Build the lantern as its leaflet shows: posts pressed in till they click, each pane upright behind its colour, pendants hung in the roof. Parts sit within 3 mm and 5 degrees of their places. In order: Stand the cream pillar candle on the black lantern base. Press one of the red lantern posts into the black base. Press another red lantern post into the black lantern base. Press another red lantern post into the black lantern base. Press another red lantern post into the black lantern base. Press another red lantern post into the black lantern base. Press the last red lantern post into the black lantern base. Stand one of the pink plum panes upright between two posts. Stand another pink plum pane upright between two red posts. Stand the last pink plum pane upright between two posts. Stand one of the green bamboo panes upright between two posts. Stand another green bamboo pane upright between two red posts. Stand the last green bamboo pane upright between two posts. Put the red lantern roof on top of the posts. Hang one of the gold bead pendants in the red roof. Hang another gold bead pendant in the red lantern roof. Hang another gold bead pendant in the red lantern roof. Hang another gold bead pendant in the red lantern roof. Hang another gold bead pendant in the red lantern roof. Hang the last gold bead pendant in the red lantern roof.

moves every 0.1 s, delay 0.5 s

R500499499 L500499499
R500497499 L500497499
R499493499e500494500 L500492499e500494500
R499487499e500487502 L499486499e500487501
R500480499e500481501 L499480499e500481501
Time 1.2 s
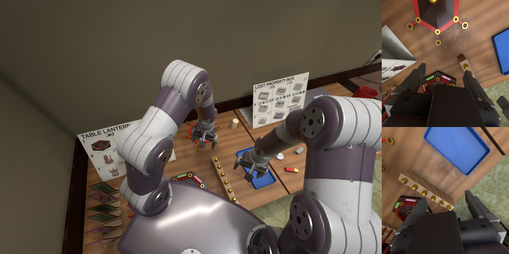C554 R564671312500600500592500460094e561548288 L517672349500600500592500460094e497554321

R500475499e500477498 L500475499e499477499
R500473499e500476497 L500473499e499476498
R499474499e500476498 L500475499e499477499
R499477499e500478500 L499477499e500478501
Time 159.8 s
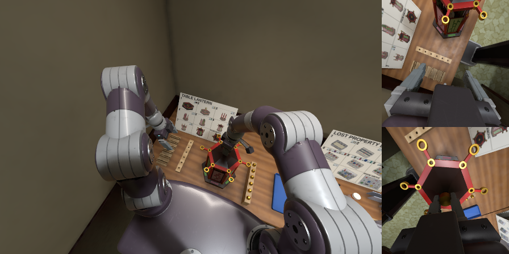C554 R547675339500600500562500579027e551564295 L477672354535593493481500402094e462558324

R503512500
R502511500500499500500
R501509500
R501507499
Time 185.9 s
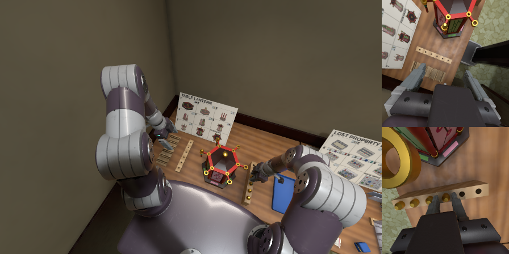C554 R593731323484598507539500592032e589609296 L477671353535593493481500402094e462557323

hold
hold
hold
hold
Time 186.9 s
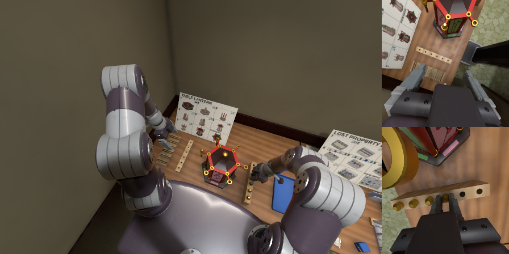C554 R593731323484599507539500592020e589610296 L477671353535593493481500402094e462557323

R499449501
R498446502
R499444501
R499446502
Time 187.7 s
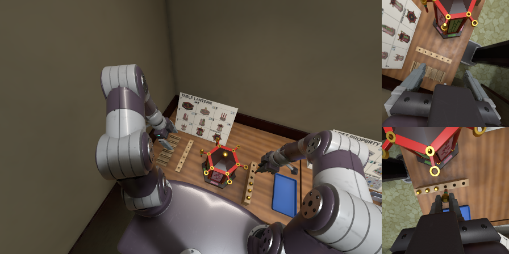C554 R593691325485599508539499592020e583575289 L477671353535593493481500402094e462557323

R472498546
R471501545
R473503540
R475506535
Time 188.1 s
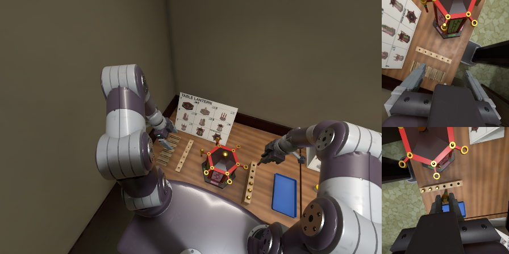C554 R590675331485599507539500592020e579566287 L477671354535593493481500402094e462557324

R482508525
R490508514
R496505506
hold
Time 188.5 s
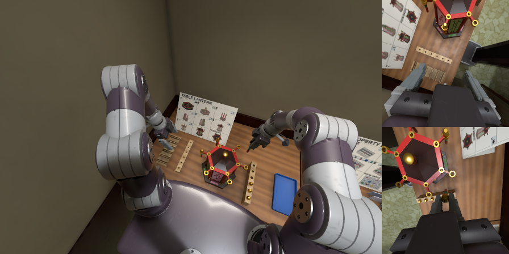C554 R579675349485599506539501592020e573570296 L477671353535593493481500402094e462557323

hold
hold
hold
R500504499
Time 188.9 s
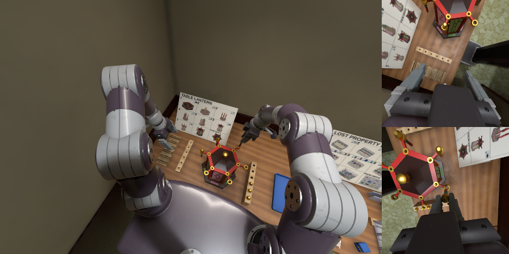C554 R572678359484599506539500592020e570576303 L477671353535593493481500402094e462557323

R500509500
R501510500
R501509500
R501509500
R501512500
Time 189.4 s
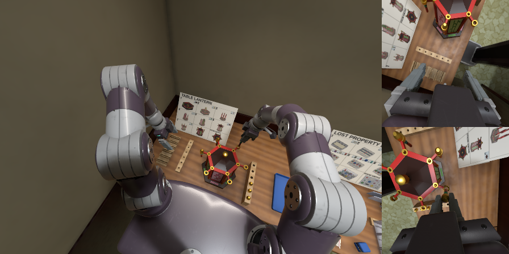C554 R572679359484599507539500592020e570577304 L477671353535593493481500402094e462557323

R501520499
R501526499
R502527499
R501524499
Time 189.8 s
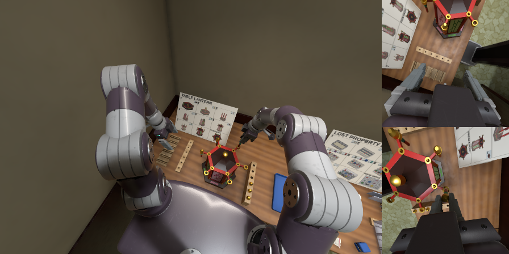C554 R572683359484599506539500592020e570580305 L477671353535593493481500402094e462557323

R501516499
R500509499
R500503499
hold
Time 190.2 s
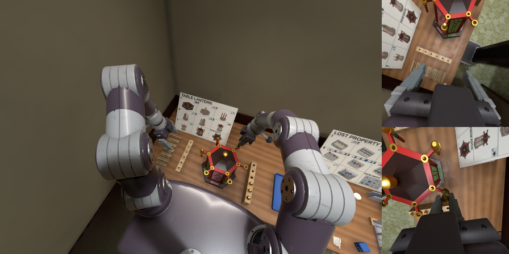C554 R572691360484599506539501592020e571586307 L477671353535593493481500402094e462557323

hold
R500501499500500500514
R500501499500500500512
hold
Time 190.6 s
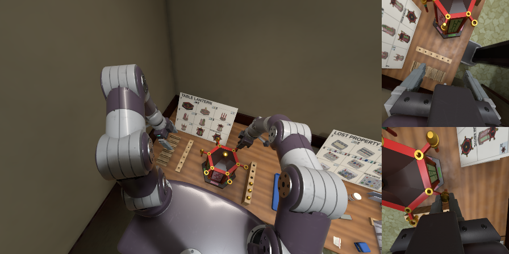C554 R572699360484599507539500592020e571592309 L477671353535593493481500402094e462557323

hold
hold
hold
hold
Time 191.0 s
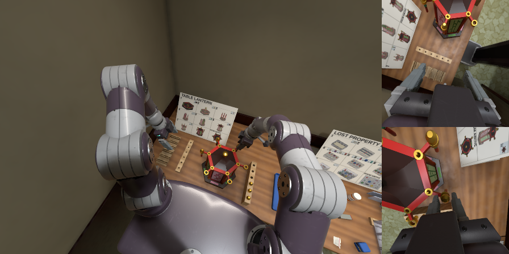C554 R572699360484599507539500592031e571593309 L477671353535593493481500402094e462557323

R500490498
R501481496
R505476486
R510479472
R515486460
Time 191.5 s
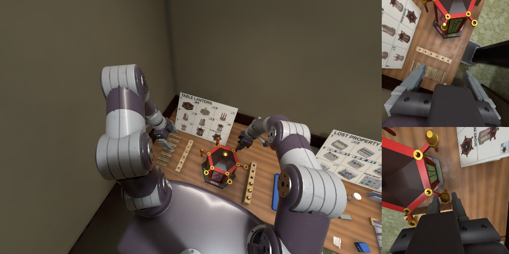C554 R572699360484599507539500592032e571592309 L477671353535593493481500402094e462557323

R519494451
R520498448
R519500449
R518501449
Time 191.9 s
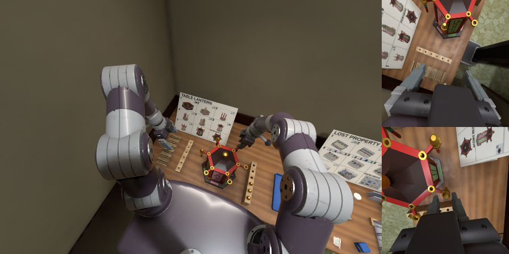C554 R573693357484599507539500592032e571586306 L477671353535593493481500402094e462557323

R518503449
R517513454
R515525462
R510539476
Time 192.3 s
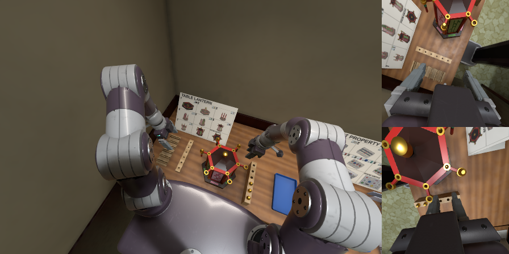C554 R581689337484598508539499592032e577575294 L477671353535593493481500402094e462557324

R504548489
R501549496
R501543498
R500532498
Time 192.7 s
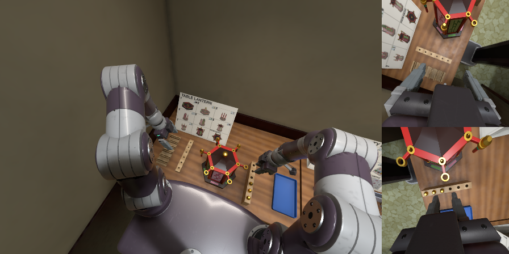C554 R588693318484598507539499592032e583576286 L477671354535593493481500402094e462557324

R500520499
R500509499
R500502499501501500500
hold
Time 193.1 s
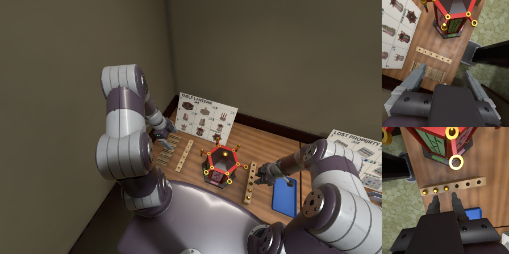C554 R590713313483598506539501592032e586593289 L477671354535593493481500402094e462557323

hold
R499506499
R499513499
R500519499
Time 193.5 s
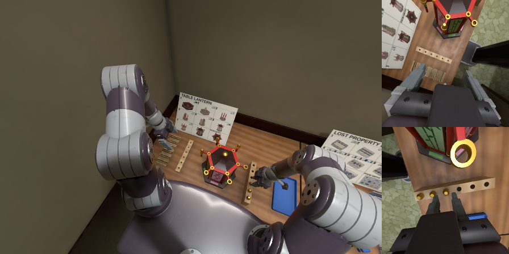C554 R590720313484598506539500592032e587598290 L477671353535593493481500402094e462557323

R501521500
R501517500
R500512499
R500506499
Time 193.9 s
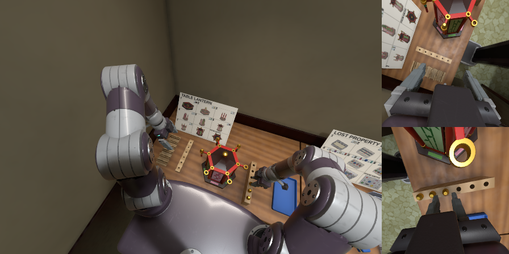C554 R590722314484598507539500592032e587601290 L477671354535593493481500402094e462557324

hold
hold
R500499499500500500468
hold
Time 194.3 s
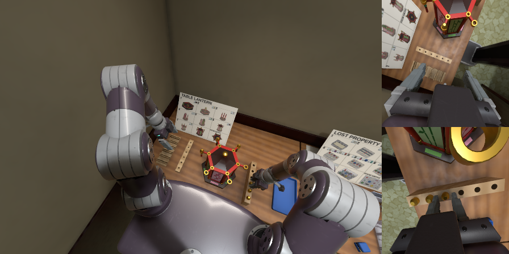C554 R590730314484598507539500592032e587607291 L477671353535593493481500402094e462557323

hold
hold
R499499499
hold
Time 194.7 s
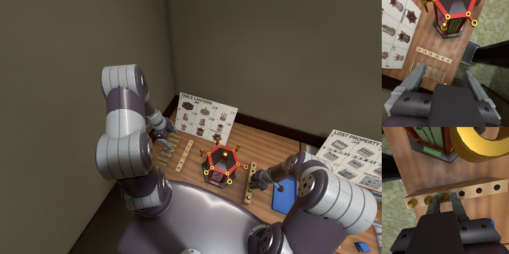C554 R590731314484598507539500592032e588609291 L477671353535593493481500402094e462557323

hold
hold
R500489499
R499478498
R499466499
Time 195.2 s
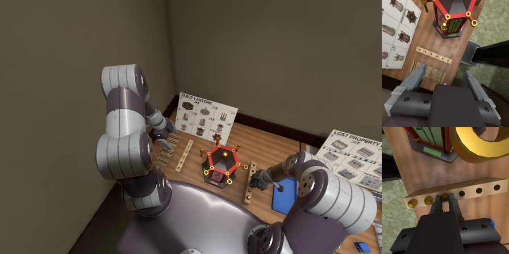C554 R590731314484598507539500592020e588609291 L477671353535593493481500402094e462557323

R500456499
R501450498
R501448497
R500448497
R499447498
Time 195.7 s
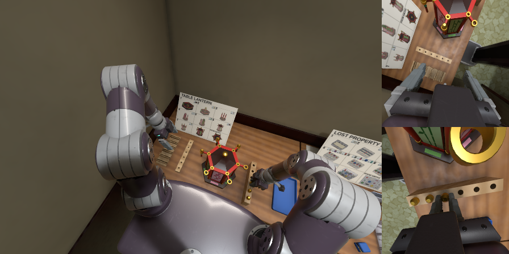C554 R590725313484598507540500592020e586601290 L477671353535593493481500402094e462557323

R497445499
R493446500
R483450502
R470460503
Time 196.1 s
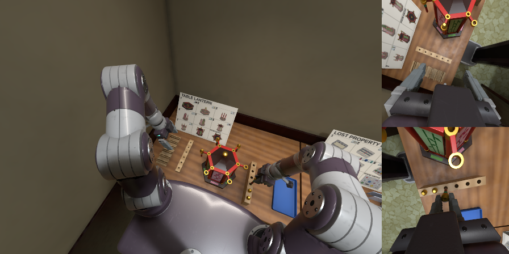C554 R590707313484598508540499592020e585586287 L477671353535593493481500402094e462557324

R457477504
R447492505
R442498504
R441498503
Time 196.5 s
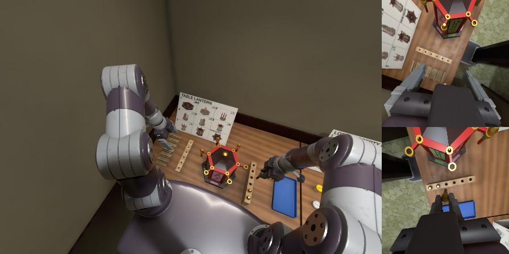C554 R588681314485598508540499592020e577563278 L477671354535593493481500402094e462557324

R442499503
R444500504
R445500503
R444499503
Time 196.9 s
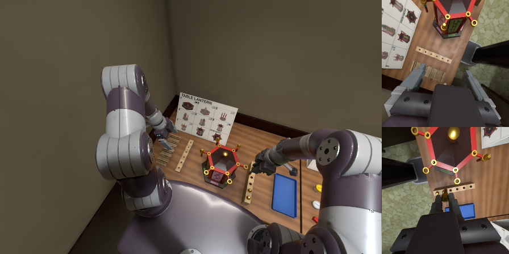C554 R573674316485599507539500592020e569558277 L477671354535593493481500402094e462557324

R446502504
R451505504
R466508502
R482509501
